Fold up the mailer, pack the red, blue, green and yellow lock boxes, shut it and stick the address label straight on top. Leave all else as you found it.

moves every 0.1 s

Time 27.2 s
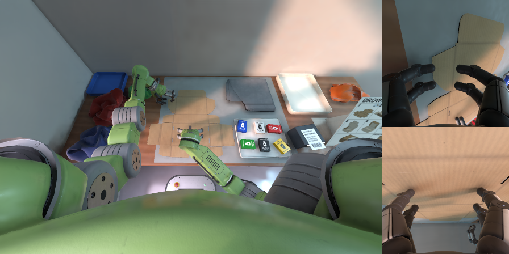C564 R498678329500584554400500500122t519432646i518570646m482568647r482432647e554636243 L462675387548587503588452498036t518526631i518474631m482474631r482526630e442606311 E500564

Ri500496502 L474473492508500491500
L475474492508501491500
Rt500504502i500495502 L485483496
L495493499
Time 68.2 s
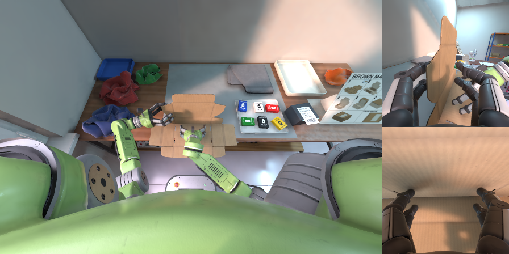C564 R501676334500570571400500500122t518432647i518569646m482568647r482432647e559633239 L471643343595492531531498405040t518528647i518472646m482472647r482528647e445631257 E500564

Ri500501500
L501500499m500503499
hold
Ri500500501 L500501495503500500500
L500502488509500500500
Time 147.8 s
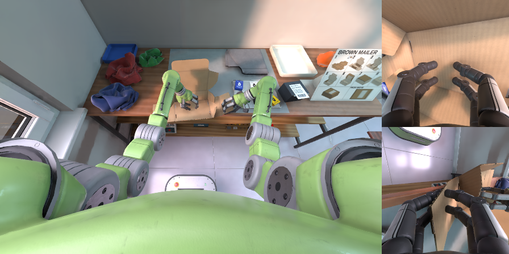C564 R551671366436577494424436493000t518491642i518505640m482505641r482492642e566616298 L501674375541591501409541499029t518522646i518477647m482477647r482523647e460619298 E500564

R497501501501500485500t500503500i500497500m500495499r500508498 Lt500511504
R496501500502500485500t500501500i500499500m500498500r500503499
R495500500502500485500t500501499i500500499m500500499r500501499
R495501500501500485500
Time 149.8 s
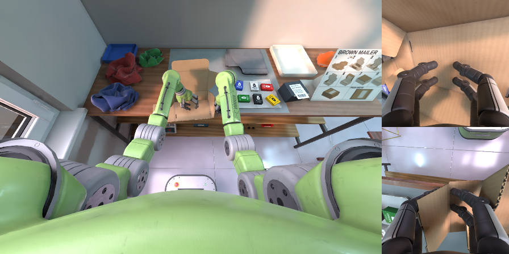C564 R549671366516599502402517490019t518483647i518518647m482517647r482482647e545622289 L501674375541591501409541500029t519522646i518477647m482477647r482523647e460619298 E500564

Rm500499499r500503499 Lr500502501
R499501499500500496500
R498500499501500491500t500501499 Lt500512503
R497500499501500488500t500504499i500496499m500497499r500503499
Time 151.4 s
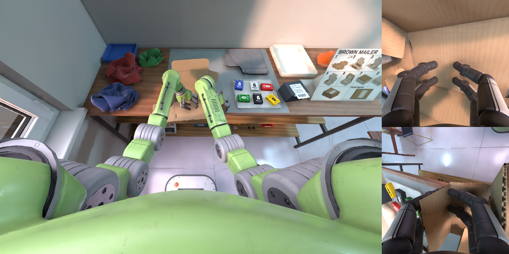C564 R547670366552585505415552491011t518487646i518513645m482511644r482487645e537624289 L501673375542591501409542499029t519522646i518477647m482477647r482523647e460618298 E500564

R500501500t500504499i500497500m500496499r500505499 Lr500503501
Rt500509496i500489496m500490496r500511495
Rt500508497r500510496
Rt500505499i500494498m500491497r500506498
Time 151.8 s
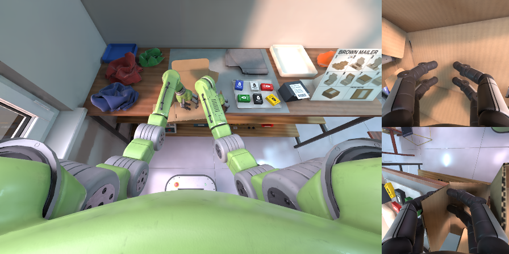C564 R547671366552585505415552491003t518491644i518510645m482510644r482491644e537624289 L501673375542591501409542499029t519522646i518477647m482477647r482523647e460618298 E500564

Rt500501501i500498500m500495499r500503500
Rt500500501i500499500m500497499r500501500
R501500500500500506500t500500499i500500499m500499499
R502500500499500513500t500502498i500499499m500499499 Lr500504500
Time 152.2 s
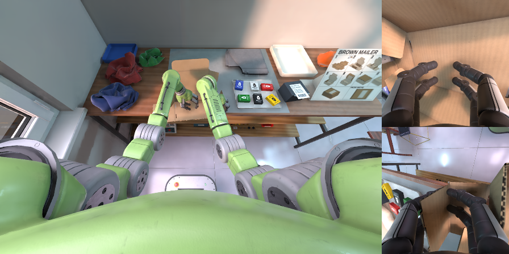C564 R548671366547588505412547491005t518489645i518510645m482509644r482490645e538624289 L501673375542591501409542499029t519522646i518477647m482477647r482523647e460618298 E500564

R502500500498501517500t500501499i500500499m500501500r500501499
R501500501498500518500m500501500
R501500501498500518500t500500499i500501500r500500499
R501499501498500518500t500499499i500503501m500503500r500499499 Lt499512503
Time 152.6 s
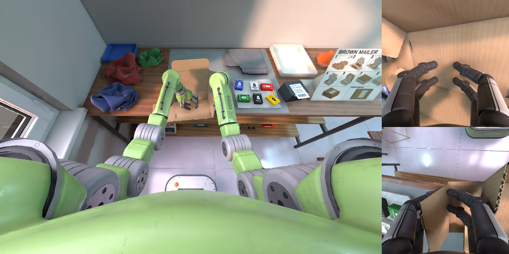C564 R548671366526597503404526490006t518489645i518510644m482510644r482489645e543623289 L501673375541591501409541500029t518522646i518477647m482477647r482524646e460618299 E500564

R501499501498500517500t500498499i500504501r500498499
R501500501498500517500 Lr500502501
R501500501498500518500t500499499i500503500m500502500r500499499 Lt500512503
R501500501499500518500t500499499i500503500m500502500r500499499
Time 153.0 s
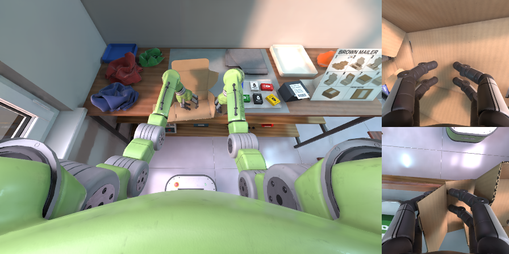C564 R548671366497600499401497490013t518485645i518514645m482513644r482485644e548621291 L501673375541591501409541499029t518522646i518477647m482477647r482524646e460618299 E500564

R501499501499500518500i500502500
R500499501498500518500t500497500i500503500m500504501r500498500
R500498502498500518500t500496502i500504501m500505502r500496502
R500498502498500517500t500494502i500505501m500506502r500493502 Lr500501501
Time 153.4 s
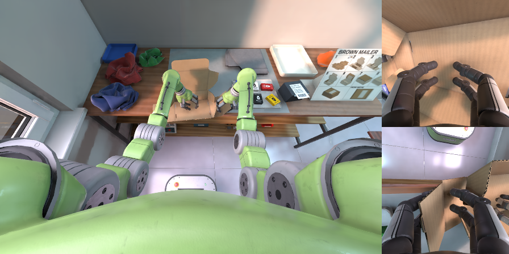C564 R547670367475597497404475490019t518482645i518517645m482516645r482482644e554619293 L501673375541591501409541499029t518522646i518477647m482477647r482524646e460618298 E500564

R500499501498500517500t500494502i500505501m500505501r500493502
R499499501498500518500t500495501i500504501m500505501r500494502
R500499502499500518500t500496501i500503501
R500499502499500517500i500503500m500503500
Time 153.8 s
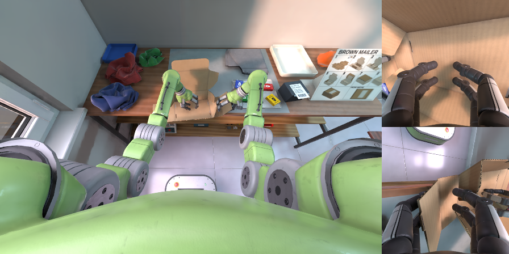C564 R547669368448585495415448491033t518474647i518522647m482522646r482473647e560616296 L501673374541591501409541499029t518522646i518477647m482477647r482523646e460618298 E500564

R499500501498500517500t500499500i500502500m500502500r500501500
R498499502498500518500t500497499i500504500m500504500r500499499 Lr500501501
R496496503498501518500t500492499i500509500m500509500r500493499
R494493504498501519500t500497499i500504500m500504500r500497499
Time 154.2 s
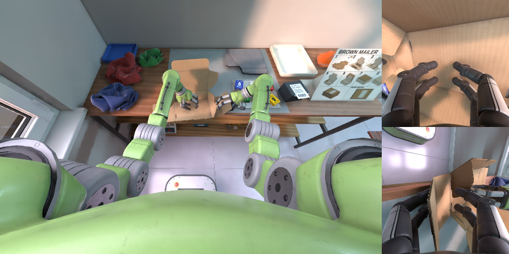C564 R545668369428569492431428494044t518467647i518528647m482528646r482468647e565614301 L501673374541591501409541499029t518522646i518477647m482477647r482523647e460618298 E500564

R492491505499500519500t500493499i500508500m500507500r500493499
R491490505499500518500m500505500r500496499 Lr500502501
R490490504499500511500t500490499i500510500m500510500r500490499
R489490502t500495500i500506500m500506500r500495499
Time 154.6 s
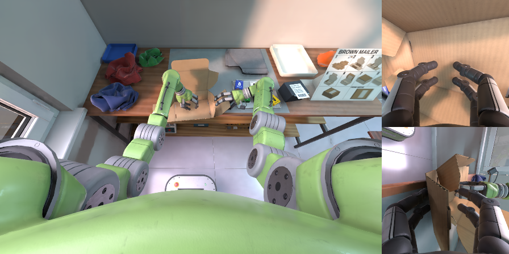C564 R542664370416553491447415495057t518460646i518533647m482533646r482460646e569609306 L501673374541591501409541499029t518522646i518477647m482477647r482523647e460618298 E500564

R488491501t500491500i500509500m500510500r500491499 Lt500512503
R489491501m500506500
R489491502t500491500i500511500m500511500r500490500
R489491502t500496500i500506500m500506500r500495500
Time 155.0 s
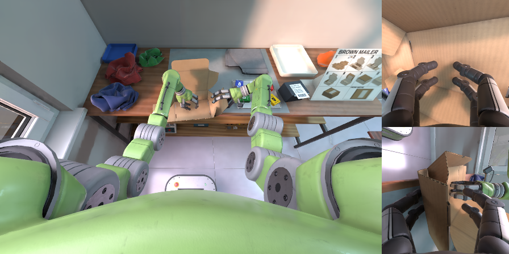C564 R537660371416553491447415495081t518447646i518544647m482544647r482447645e567609306 L501673374541591501409541499029t518522646i518477647m482477647r482523647e460618298 E500564

R489491501t500493500i500510500m500510500r500491500
R489491500500500499500t500498500i500505500m500504500r500497500
R489492500t500494500i500509500m500509500r500493500
R489492500500500499500t500500501i500503500m500503500r500499501
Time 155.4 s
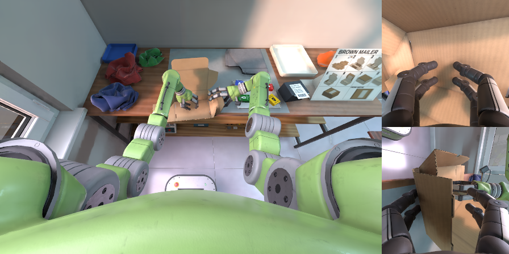C564 R533657372417555491446416495098t518439645i518552647m482552647r482439645e565609304 L501673374541591501409541499029t518522646i518477647m482477647r482523647e460618298 E500564

R489492500500500499500t500497500i500507500m500507500r500495501
R490492500500500499500r500498501
R493494500t500501500r500500501
Rt500504501r500503501
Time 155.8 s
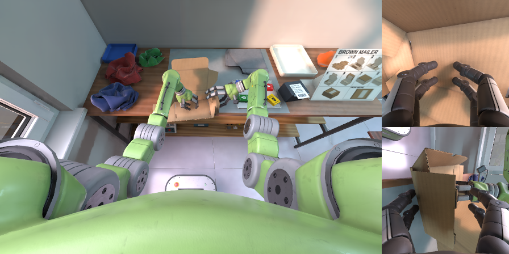C564 R530654371418556491444417495106t519435645i518557647m482557647r482435646e563609303 L501673374541591501409541499029t518522646i518477647m482477647r482523647e460618298 E500564

Rt500506502m500501500r500505502e499504499
Rt500507502r500506502
Rt500510502i500493501m500493501r500509502
Rt500511501i500490501m500490501r500510502
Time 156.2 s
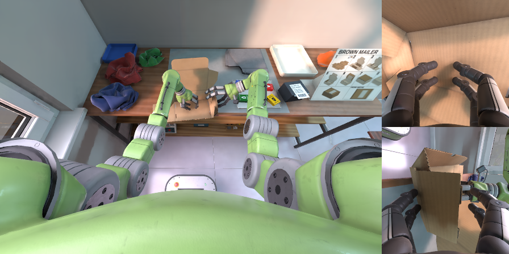C564 R530654371417556491444417495099t519440647i518555647m482555647r482440647e563610303 L501673374541591501409541499029t518522646i518477647m482477647r482523647e460618298 E500564

R499500500r500509501
Rm500494500
Rt500506500i500496500m500496500r500506500 Lr500503501
Rt500506500i500496500m500496500r500506500
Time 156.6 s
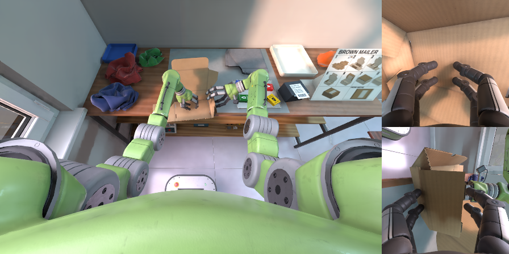C564 R530654372417556491445417495085t519446647i518547648m482547648r482445648e563610303 L501673374541591501409541499029t518522646i518477647m482477647r482523647e460618298 E500564

Rt500507500i500495500m500495500r500507500
Rt500508500i500495499m500495499r500508500 Lr500503500
Rt500508500i500495499m500495499r500508499
Ri500497499m500497499r500505499
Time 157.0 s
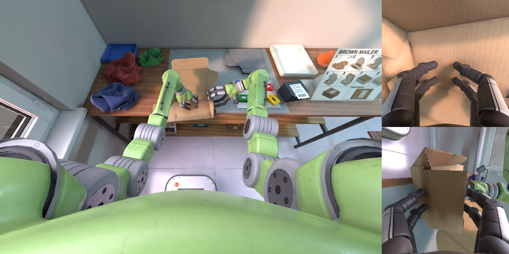C564 R530654372417556491445417495074t519452647i518542647m482542647r482451648e563610303 L501673374541591501409541499029t518522646i518477647m482477647r482523646e460618298 E500564

hold
Rt500504500r500502500
Ri500501500r500501500 Lr500502501
R497499499t500503500m500501500
R494498499r500499500
